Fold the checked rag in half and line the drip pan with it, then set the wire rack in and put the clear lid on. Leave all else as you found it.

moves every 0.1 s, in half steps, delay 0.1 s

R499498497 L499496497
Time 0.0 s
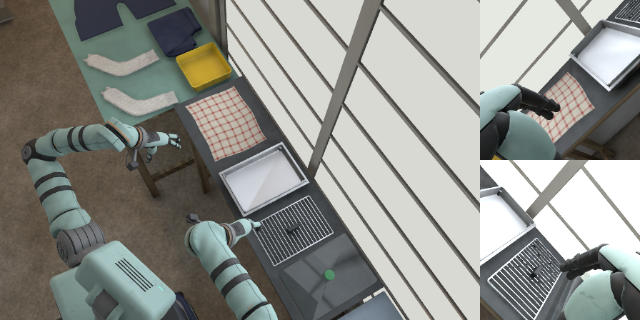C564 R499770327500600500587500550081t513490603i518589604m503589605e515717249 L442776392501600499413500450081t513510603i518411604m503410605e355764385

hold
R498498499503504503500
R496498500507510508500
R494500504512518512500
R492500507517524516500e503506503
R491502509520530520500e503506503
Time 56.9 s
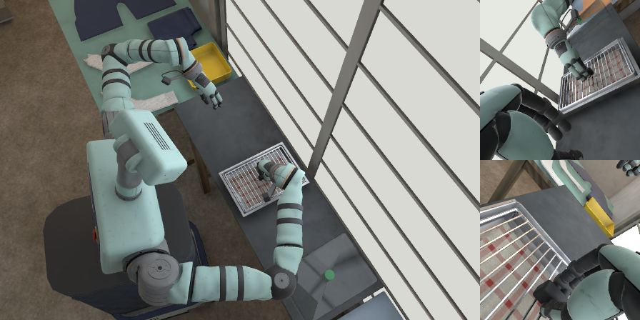C564 R519815389499600504448496585008t513531604i517551605m505551605e523775297 L475783440512599491419515556022t513478604i518444605m503443605e393777483

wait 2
R498498499499500502500
R498500499498500504500
R499500497
R497500497499500502500
R497500497
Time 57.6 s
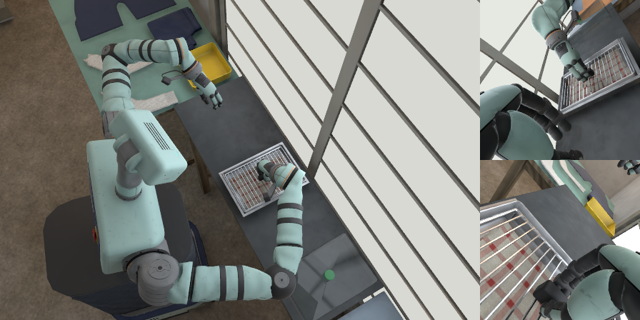C564 R519815389498600504448496586008t513531604i517551605m505551605e523775297 L475783440512599491419515556022t513478604i518444605m503443605e393777483

hold
R499500497
hold
R499496497
hold
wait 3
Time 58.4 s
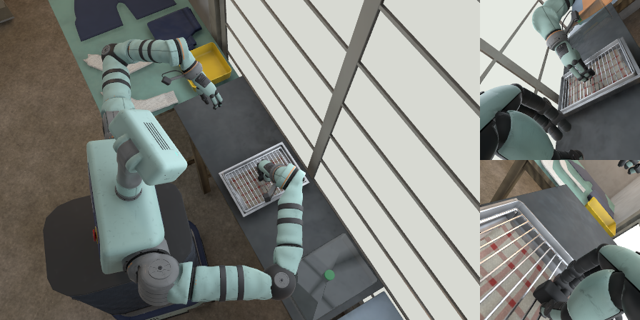C564 R519816388497600503448496586008t514531604i517551605m505551605e523775297 L475783440512599491419515556022t513478604i518444605m503443605e393777483

hold
Rt504524489i499483493m499492497
Rt502509497i500493498m499497499
Rt500499500i501500500m501500500
Ri501501500m501501500
Rt500499500i500502500m501502500
Rt500499500i500502500m500503500
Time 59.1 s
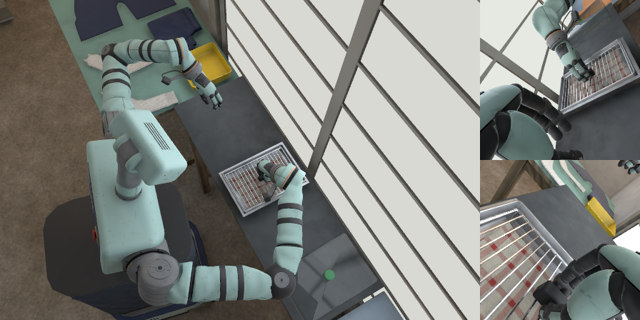C564 R519816388497600503448496586012t513528605i517553606m505553605e523775297 L475783440512599491419515556022t513478604i518444605m503443605e393777483

Rt500495500i500505500m500505500
Rt500487500i500510500m499510500
Rt500479499i500514500m499514500
Rt500477498i500512500m499513500
Rt500482498m499507500
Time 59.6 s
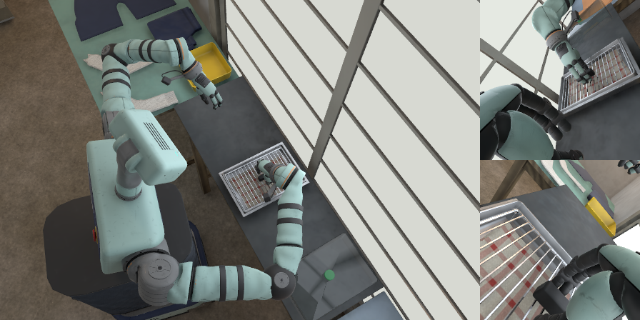C564 R519816388497600503448496586040t513513604i517565606m504566605e523775297 L475783440512599491419515556022t513478604i518444605m503443605e393777483

Rt500495500
Rt500504501
Rt500507501
R499496497
R499490497t500504500
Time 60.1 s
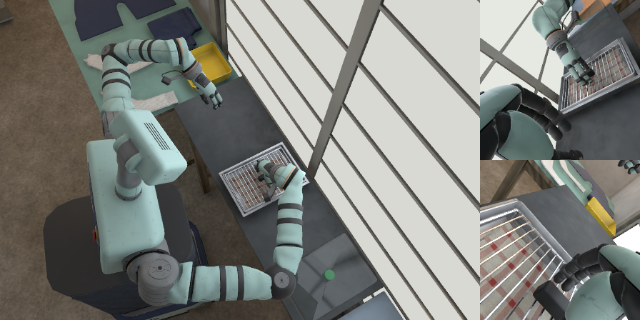C564 R519816388497600503448496586050t513508604i517570606m503570605e523775297 L475783440512599491419515556022t513478604i518444605m503443605e393777483

R498482499t500502500
R498474499
R499468497
R501464492
R503464488
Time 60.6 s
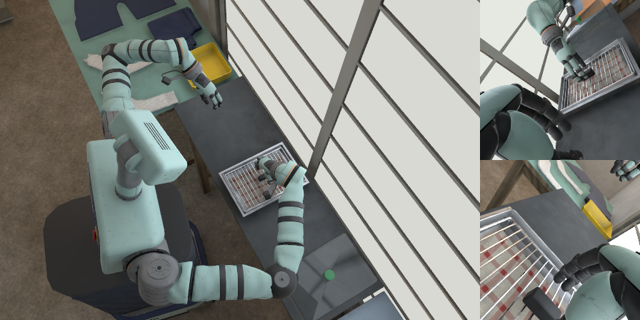C564 R520809388497600503448496586048t513509604i517570606m503570605e523771297 L475783440512599491419515556022t513478604i518444605m503443605e393777483

R501474492
hold
hold
hold
R503492488
R509484480
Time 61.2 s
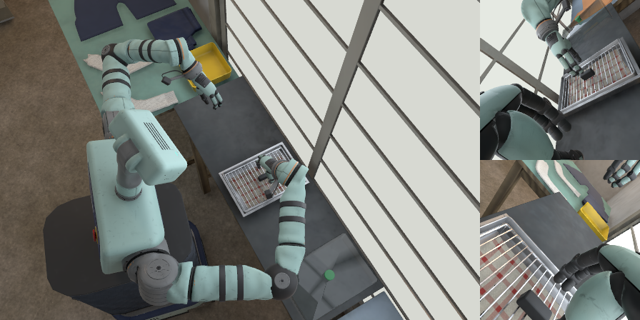C564 R520806387497600503448496586048t513509604i517570606m503570605e523770297 L475783440512599491419515556022t513478604i518444605m503443605e393777483

R512482474
R513484471
R518484466
R521484459
R523484449500502500500
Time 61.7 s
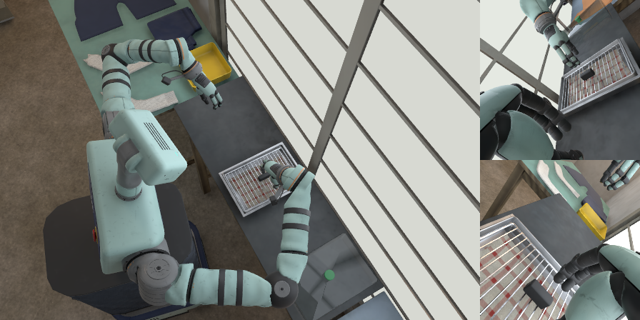C564 R524802381497600504448496586048t513509604i517570606m503570605e523768291 L475783440512599491419515556022t513478604i518444605m503443605e393777483

R526482442498502499500
R531482437
R534482434498502499500
R536482431496502498500
R535484428496502498500
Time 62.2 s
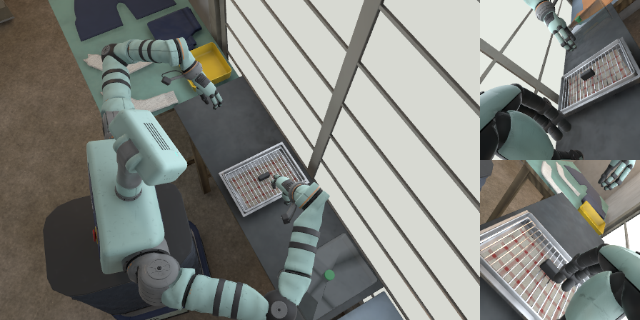C564 R533798363498600503450497587048t513509604i517570606m503570605e520764276 L475783440512599491419515556022t513478604i518444605m503443605e393777483

R535486428498502499500
R535488428498502499500
R535490428496502498500
R536490431
R535492437498502499500
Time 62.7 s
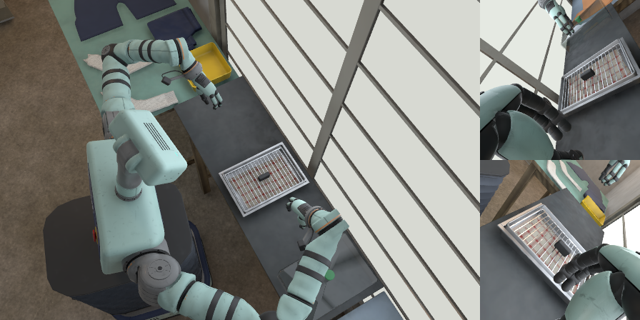C564 R542795345499600501451499587048t513509604i517570606m503570605e517761266 L475783440512599491419515556022t513478604i518444605m503443605e393777483

R533494442
R531496446
R529498445
R528500443
R526502442
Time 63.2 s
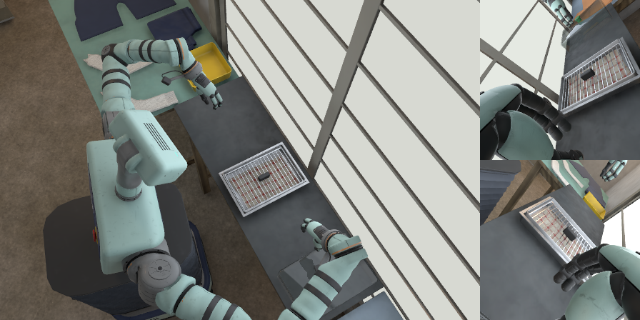C564 R553795328499600501452499588048t513509604i517570606m503570605e513758259 L475783440512599491419515556022t513478604i518444605m503443605e393777483

R525500445
R525500450
R522500455
R519500458
R517500464
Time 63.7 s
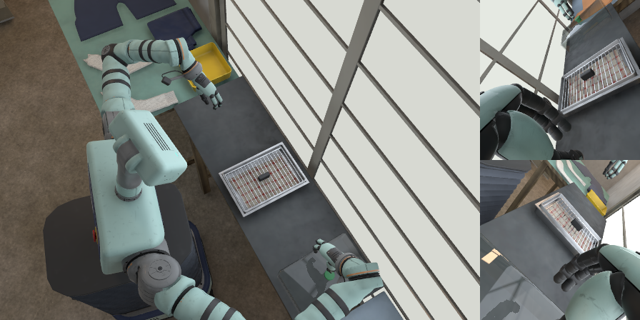C564 R559796315499600501452499588048t513509604i517570606m503570605e512758257 L475783440512599491419515556022t513478604i518444605m503443605e393777483

R513502471
R509504480
R505506485
R503508488
R501510492
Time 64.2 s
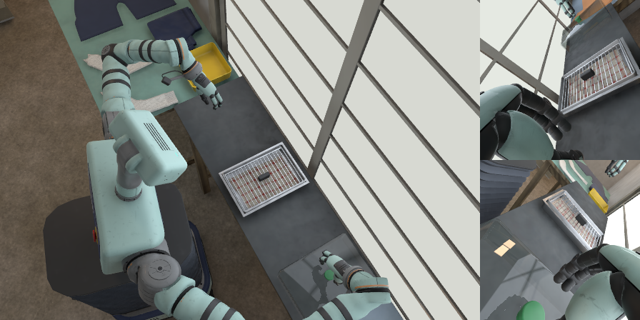C564 R563797308500600500452499588048t513509604i517570606m503570605e512758257 L475783440512599491419515556022t513478604i518444605m503443605e393777483

R500506496
hold
hold
R497502501
R498508499
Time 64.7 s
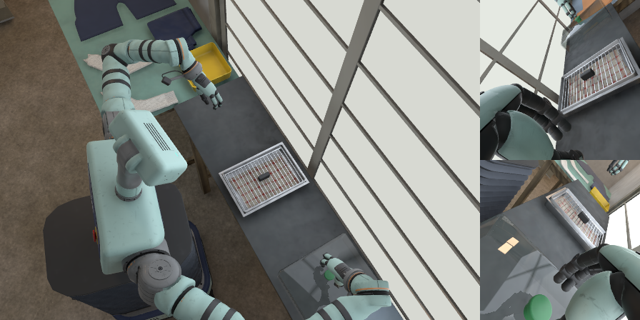C564 R564799307500600500452500588048t513509604i517570606m503570605e512758257 L475783440512599491419515556022t513478604i518444605m503443605e393777483

R499512497
R499514497
R498514499
R496514498
R496514498
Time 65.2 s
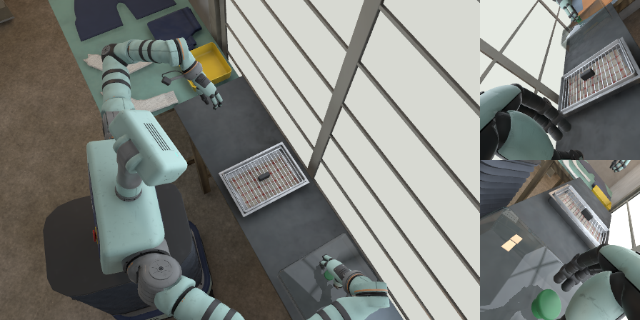C564 R564804306500600500452500588048t513509604i517570606m503570605e512760257 L475783440512599491419515556022t513478604i518444605m503443605e393777483

R498512499
R500510500
R498508499499500497500
R496504498
hold
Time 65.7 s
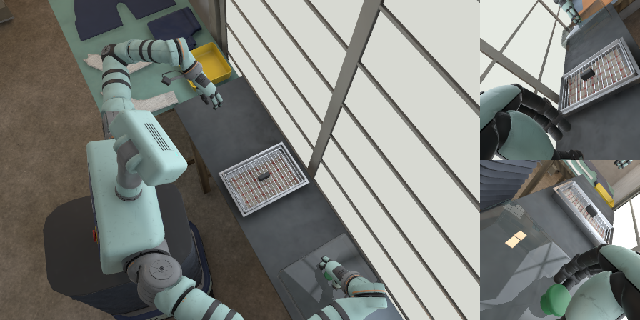C564 R564807306501600500452500588048t513509604i517570606m503570605e512762257 L475783440512599491419515556022t513478604i518444605m503443605e393777483

Ri501500500
hold
Rt500503500i501498500m500497500
R498498499t500505500i500496500m500495500
R498496499i500496500m500495500
Rt499504500i500495500m500495500
Rt499504500i500495500m500495500
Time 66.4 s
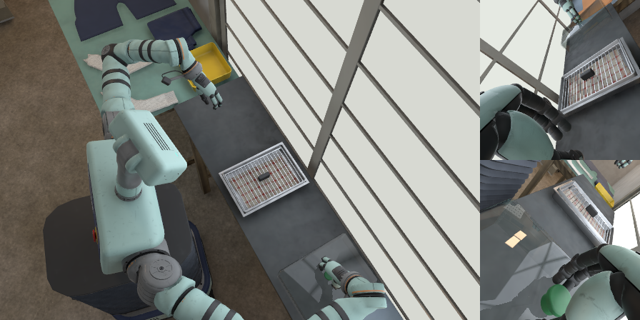C564 R564807306501600500452500588040t513513604i518567606m503565605e512762256 L475783440512599491419515556022t513478604i518444605m503443605e393777483

Rt500504500i500494500m500495500
Rt500504500i500494500m500495500
Rt500504500i500494500m500495500
Rt500504500i500494500m500495500
Rt500504500i500494500m500495500
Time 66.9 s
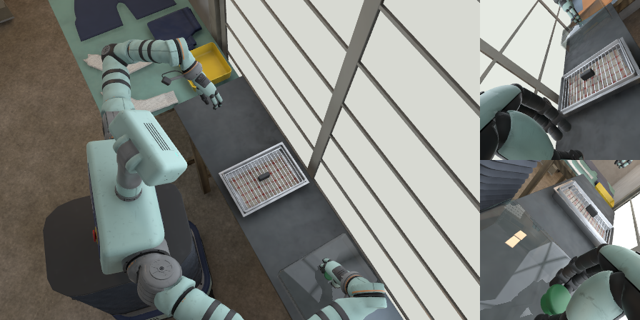C564 R564807306501600500452501588026t513519604i518558606m503558605e512762256 L475783440512599491419515556022t513478604i518444605m503443605e393777483

Rt500504500i500493500m500499500
Rt500504500i500499500
Rt500501500i500497499m500499500
R498496499t500507498i499492498m500496499
R498494499t501515496i499487496m500494498
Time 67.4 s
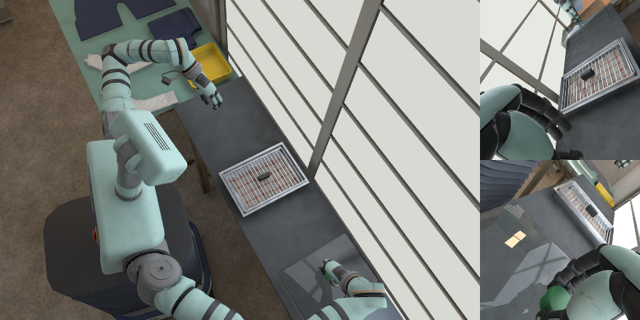C564 R564807306501600500452501588019t513522605i518553606m503555605e512762256 L475783440512599491419515556022t513478604i518444605m503443605e393777483

R498490499t502520493i499485494m500493497
R496486498i499487495
R496484500t502520493i499486495m501493498
R497484501t502519494
R497482501
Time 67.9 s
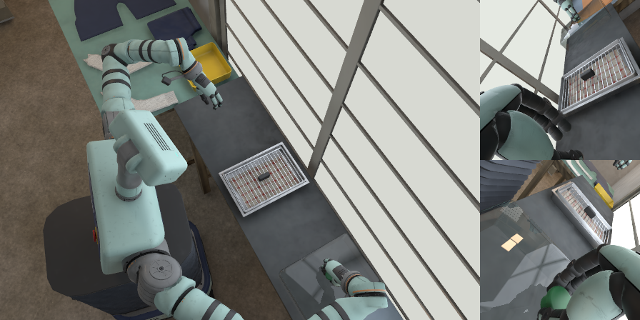C564 R564804306501600500452501588016t513524604i518552605m504553605e512760256 L475783440512599491419515556022t513478604i518444605m503443605e393777483

R497480501
R497478503
R494478504
R493476506
R493474506
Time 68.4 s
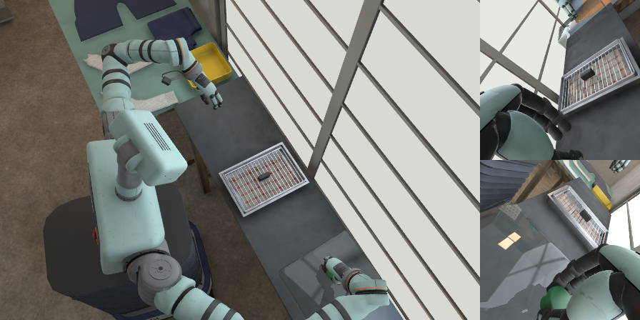C564 R563799307501600500452501588016t513524604i518552605m504553605e512758257 L475783440512599491419515556022t513478604i518444605m503443605e393777483

R492472507
R492470507
R491468509
R491466511
R494472508
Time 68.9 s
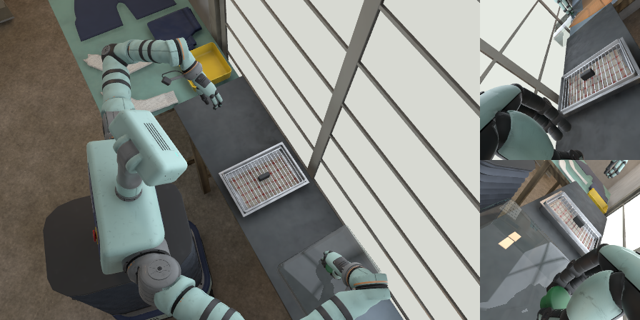C564 R562792310501600500452501588016t513524604i518552605m504553605e511755257 L475783440512599491419515556022t513478604i518444605m503443605e393777483

R497484503
hold
hold
R493496506502500501500
R491494511
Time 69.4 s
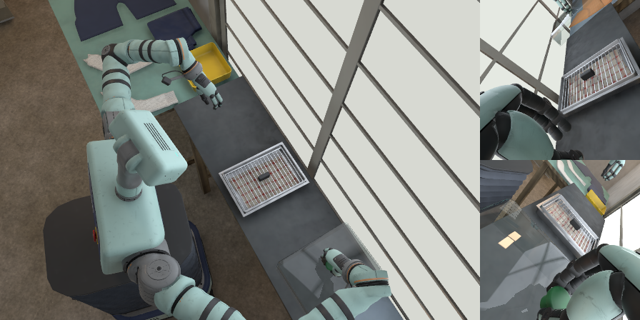C564 R561790311500600500452500588016t513524604i518552605m504553605e512755257 L475783440512599491419515556022t513478604i518444605m503443605e393777483

R489494515
R487494518
R486494520
R485496524
R480496528503500499500
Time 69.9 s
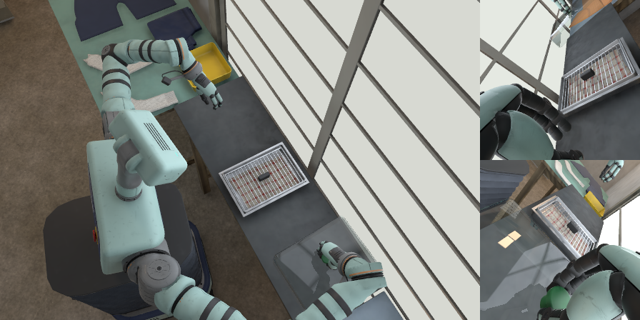C564 R559790316500600500452500588016t513524604i518552605m504553605e512755258 L475783440512599491419515556022t513478604i518444605m503443605e393777483

R479496532
R480494535
R479494537502500501500
R474496539504500500500
R473496540
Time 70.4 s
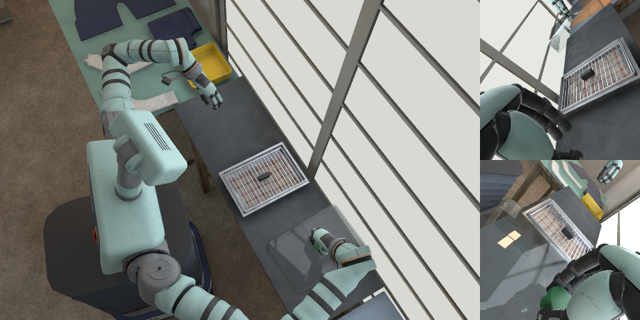C564 R553790327501600502452498588016t513524604i518552605m504553605e513757259 L475783440512599491419515556022t513478604i518444605m503443605e393777483

R473496540
R475496541502502501500
R475496541
R474494543503500499500
R474496543503500499500
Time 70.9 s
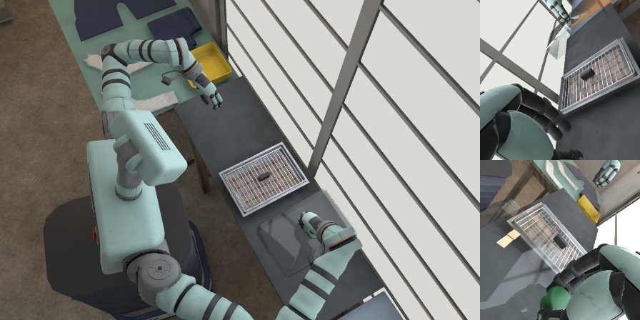C564 R546789339501600504453497588016t513524604i518552605m504553605e515758262 L475783440512599491419515556022t513478604i518444605m503443605e393777483

R471498544
R471498544
R472496542502500501500
R475496541
R475496541
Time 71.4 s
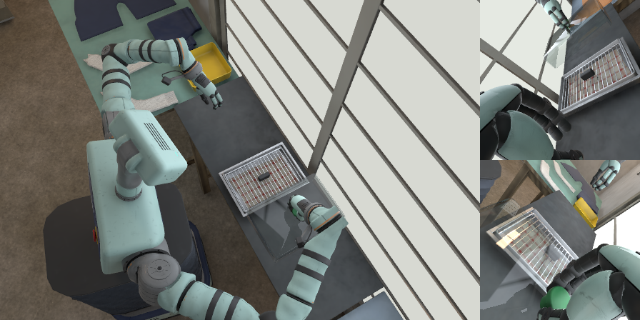C564 R540790351501600504453496588016t513524604i518551605m504553605e518760268 L475783440512599491419515556022t513478604i518444605m503443605e393777483

R471496544i499487495m500492496
R470496546
R470496548
R470496548
R470496546
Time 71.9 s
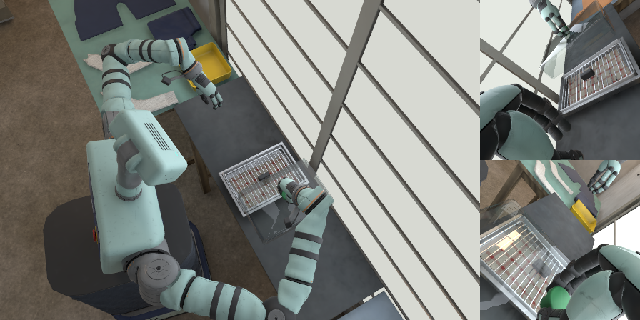C564 R532790365500600504453497588015t513524604i518551605m503553605e521761277 L475783440512599491419515556022t513478604i518444605m503443605e393777483

R472494547
R471496544
R472498542
R474498539
R477498536
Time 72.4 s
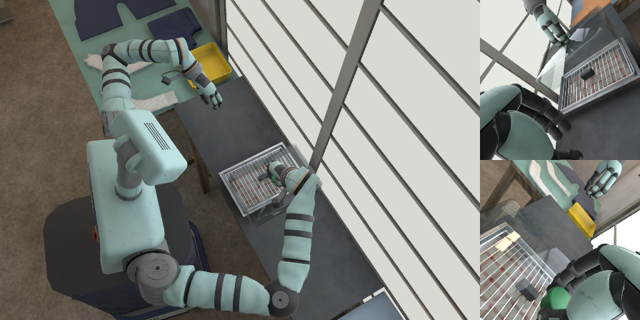C564 R525790376500600504453497588015t513524604i518551605m503553605e523761285 L475783440512599491419515556022t513478604i518444605m503443605e393777483

R479498532
R481498527
R485498519
R489498515
R491498511
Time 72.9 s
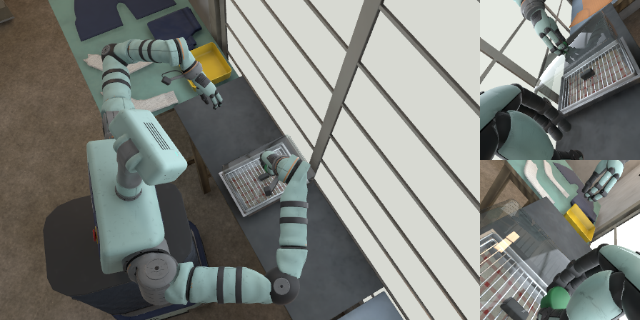C564 R521790385500600504453496588015t513524604i518551605m503553605e523761294 L475783440512599491419515556022t513478604i518444605m503443605e393777483

R491500509
R492502507
R493502506
R494502504
R494504504
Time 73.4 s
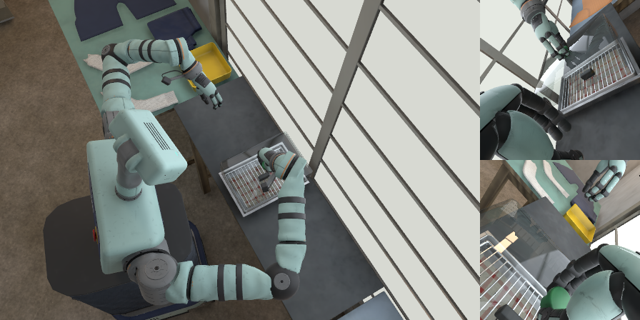C564 R519792387500600504453496588015t513524604i518551605m503553605e524762296 L475783440512599491419515556022t513478604i518444605m503443605e393777483

R494506504
R497506503
R497508501
R498506499
R499502497
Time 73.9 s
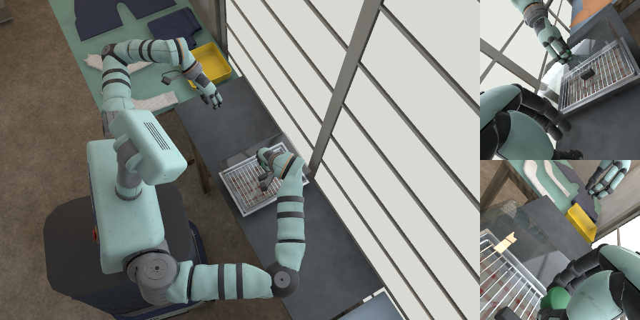C564 R519795389500600505453496588015t513524604i518551605m503553605e524764297 L475783440512599491419515556022t513478604i518444605m503443605e393777483

hold
R497496497
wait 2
R499498497
R499500497501498498500
R497502497
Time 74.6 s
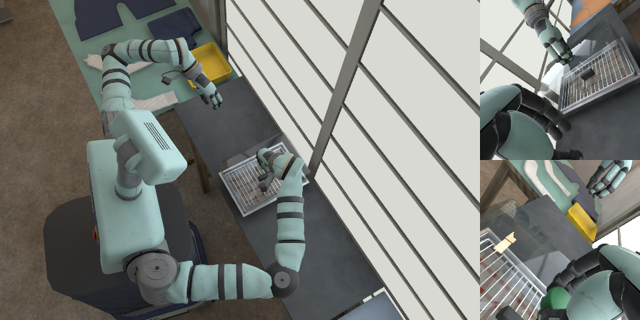C564 R519795389500600505453496588015t513524604i518551605m503553605e524764297 L475783440512599491419515556022t513478604i518444605m503443605e393777483

R497504497498498499500
R498504495
R499502497t500519494
R499502497
R497504497
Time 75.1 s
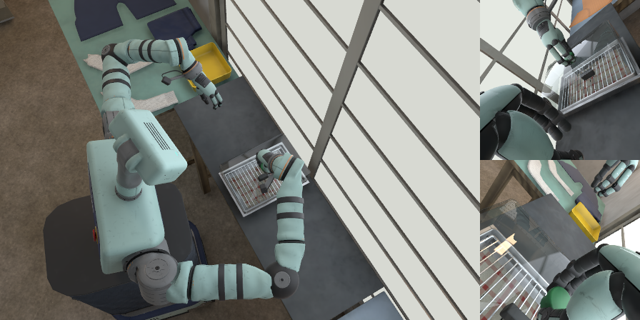C564 R519797388501600504452497588015t513524604i518551605m503553605e524764297 L475783440512599491419515556022t513478604i518444605m503443605e393777483

R497504497
R499502497
R499496497
hold
hold
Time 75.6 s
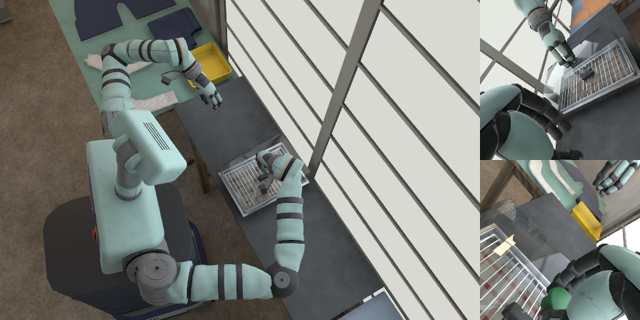C564 R519798388501600503452498588015t512524604i518551605m503553605e524765297 L475783440512599491419515556022t513478604i518444605m503443605e393777483

hold
hold
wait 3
R499494497502502501500
R497494497t502519494m500492497
R497494497500502500500
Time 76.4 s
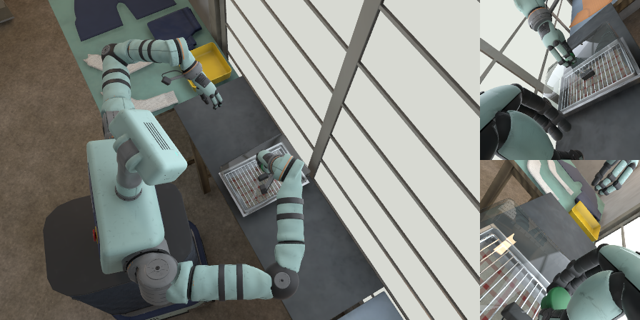C564 R519798388501600504453497588015t512524604i518551605m503553605e524765296 L475783440512599491419515556022t513478604i518444605m503443605e393777483

R497494497
R497494497500504500500
hold
hold
R499498497
R499500497
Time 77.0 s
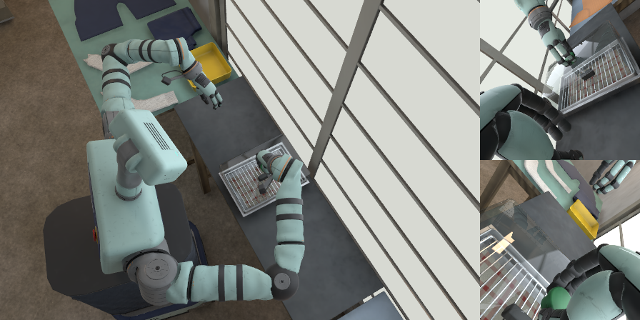C564 R518797388501600504454497589015t512524604i518551605m503553605e524765296 L475783440512599491419515556022t513478604i518444605m503443605e393777483

R499502497
R499502497
R499502497
R497502497
R497504497
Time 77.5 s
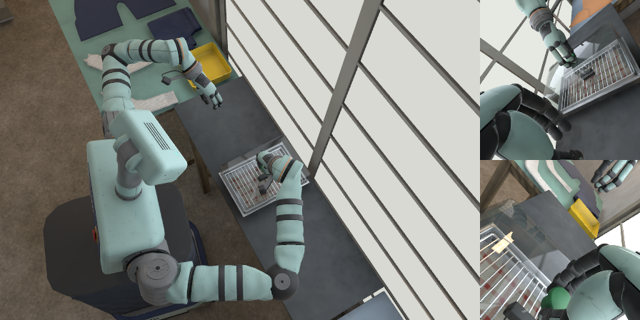C564 R519799388501600504454497589015t512524604i518551605m503553605e524766296 L475783440512599491419515556022t513478604i518444605m503443605e393777483

R499504497
R498502499
R496502498
R497502497
R499496497
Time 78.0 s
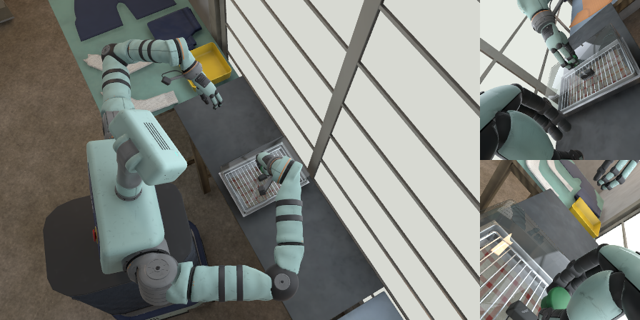C564 R518800388501600504454497589015t512525604i518551605m502553605e524766296 L475783440512599491419515556022t513478604i518444605m503443605e393777483

hold
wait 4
Rt501512496i500492497m501495498
Rt500503500i500498500m500499500
Rt500499500i500501500m500501500
Rt500498500i499501500m500501500
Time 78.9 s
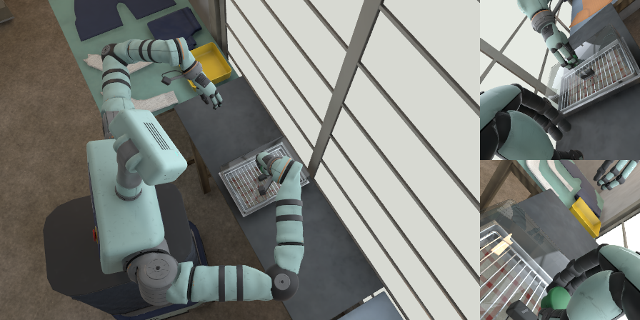C564 R519800388501600504454497589017t512524604i518552606m503554605e524766296 L475783440512599491419515556022t513478604i518444605m503443605e393777483

Rt500498500i500501500m500502500
Rt500498500i500502500m500503500
Rt500493500i500509500m500507500
Rt500486500i500515499m500512500
Rt500479500i500517500m501515500
Rt501479500i500516500m501515500
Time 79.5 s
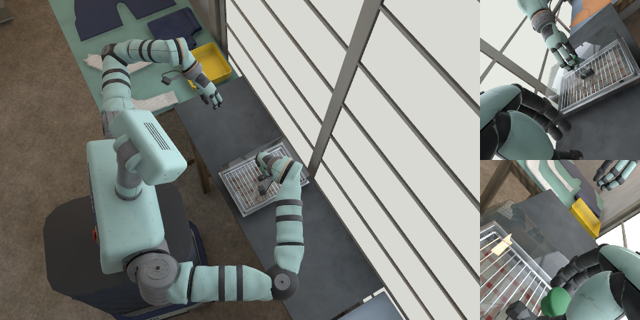C564 R518800388501600504454497589039t512513604i518565605m502565606e524766296 L475783440512599491419515556022t513478604i518444605m503443605e393777483

Rt501483499
Rt500494499
Rt500503500
hold
Rt500504501m500501500
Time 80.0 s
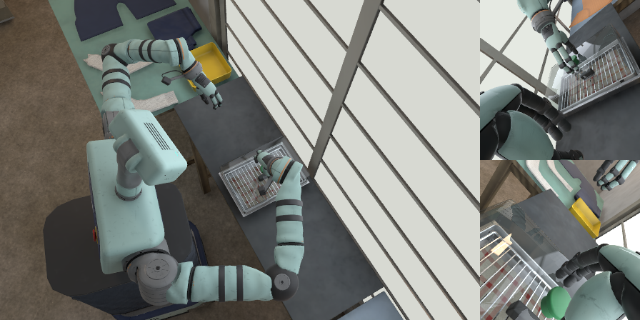C564 R519800388501600504454497589067t513498604i518577606m503577606e524766296 L475783440512599491419515556022t513478604i518444605m503443605e393777483

R498496499
R498492499
R497482497t500501500
R497474497
R499474497
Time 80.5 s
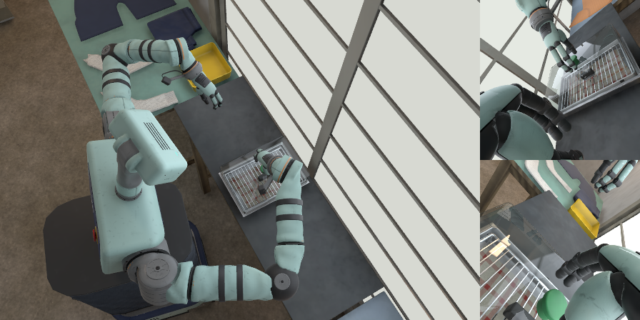C564 R518797388501600504454497589064t513501605i518577606m503578606e524765296 L475783440512599491419515556022t513478604i518444605m503443605e393777483

R499476497
R500476496
R500476496
R500476496
R500478496
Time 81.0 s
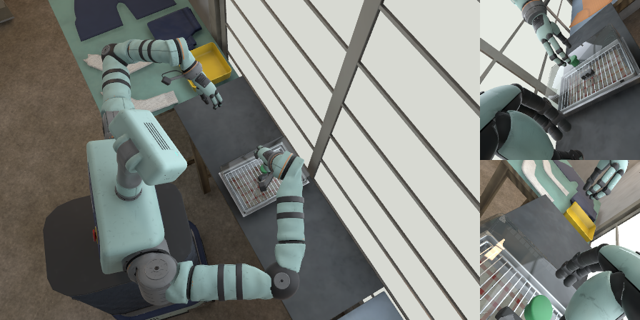C564 R519791388501600504454497589064t513501605i518577606m503578606e524761296 L475783440512599491419515556022t513478604i518444605m503443605e393777483

R499478493
R499478488
R500480485
R502482481
R503484475
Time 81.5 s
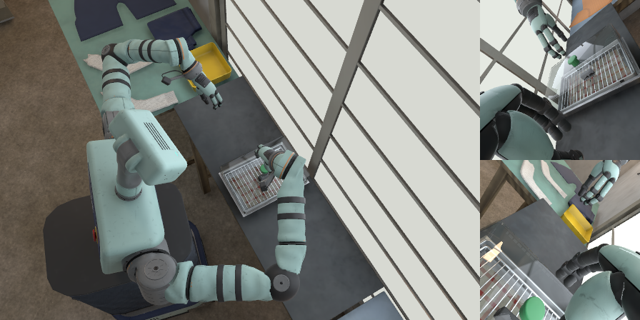C564 R519786385501600504454497589064t513501605i518577606m503578606e523759294 L475783440512599491419515556022t513478604i518444605m503443605e393777483

R503484469498500499500
R500484465
R502482461497498501500
R505482456
R506484452
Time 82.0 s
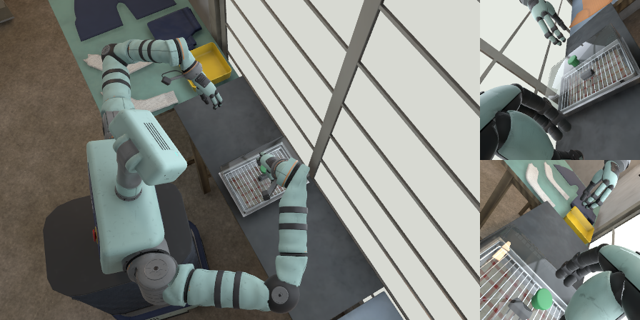C564 R520783377501600503454498589064t513501605i518578606m503578606e523757288 L475783440512599491419515556022t513478604i518444605m503443605e393777483

R505484450
R504484447497498501500
R506484443
R507486442
R508488440497498501500
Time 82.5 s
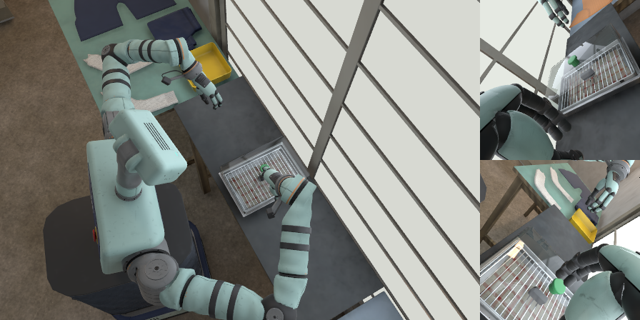C564 R522779361501600502453499588064t513501605i518578606m503578606e519755273 L475783440512599491419515556022t513478604i518444605m503443605e393777483

R505488445
R501492468
hold
hold
hold
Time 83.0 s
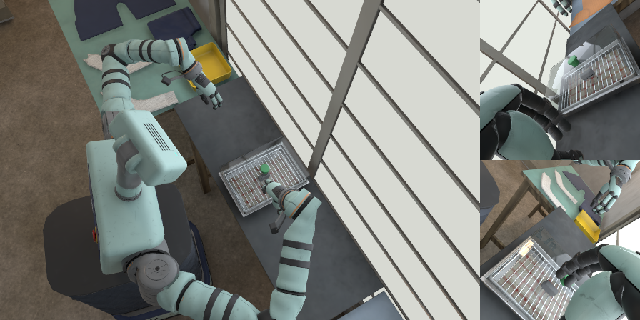C564 R523778353500600501452500588064t513501605i518578606m503578606e517754267 L475783440512599491419515556022t513478604i518444605m503443605e393777483

hold
hold
hold
hold
hold
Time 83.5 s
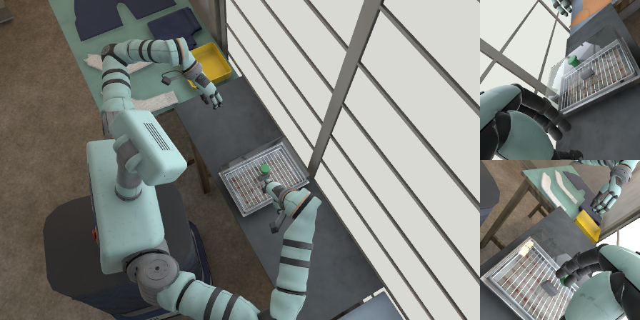C564 R523778353500600500452500588064t513501605i518578606m503578606e517754268 L475783440512599491419515556022t513478604i518444605m503443605e393777483

hold
hold
hold
